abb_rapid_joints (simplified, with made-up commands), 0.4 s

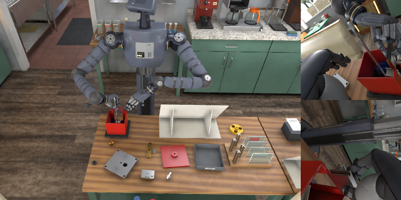R joints 35 46 -45 98 106 -104 -147, 374 -178 940, 0 59 -81, -100 1 1, 8, tips 15 36 124, 24 59 125, 6 59 125, -10 42 56, -22 41 51. L joints 55 34 -75 120 47 -49 26, 426 -51 1004, 6 -27 -96, -49 83 -26, 96, tips 15 12 123, 21 -106 124, 4 -106 125, -13 -107 122, -28 -104 102. Torso joints 781. Base. Camera 1528 59 2000, -76 -1 -65, -2 100 1
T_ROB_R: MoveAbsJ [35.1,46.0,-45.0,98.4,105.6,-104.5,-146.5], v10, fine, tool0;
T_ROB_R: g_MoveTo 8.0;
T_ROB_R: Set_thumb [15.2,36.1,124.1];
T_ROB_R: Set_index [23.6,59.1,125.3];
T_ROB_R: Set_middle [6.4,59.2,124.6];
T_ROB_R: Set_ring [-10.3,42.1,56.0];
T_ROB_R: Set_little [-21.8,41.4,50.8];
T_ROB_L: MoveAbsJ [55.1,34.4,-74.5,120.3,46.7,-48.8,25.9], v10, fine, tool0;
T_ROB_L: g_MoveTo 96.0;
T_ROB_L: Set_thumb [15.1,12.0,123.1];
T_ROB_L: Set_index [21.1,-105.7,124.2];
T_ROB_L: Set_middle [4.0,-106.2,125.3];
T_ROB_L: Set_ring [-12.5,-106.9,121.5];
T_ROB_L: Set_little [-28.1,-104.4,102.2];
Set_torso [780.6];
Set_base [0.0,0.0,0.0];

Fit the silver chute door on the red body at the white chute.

T_ROB_R: MoveAbsJ [34.6,45.9,-45.2,98.0,105.1,-104.1,-147.3], v20, fine, tool0;
T_ROB_R: g_MoveTo 0.0;
T_ROB_R: Set_thumb [18.3,62.7,112.5];
T_ROB_R: Set_index [21.6,45.1,119.3];
T_ROB_R: Set_middle [5.5,47.1,118.9];
T_ROB_R: Set_ring [-10.5,42.3,55.7];
T_ROB_R: Set_little [-21.2,41.0,51.6];
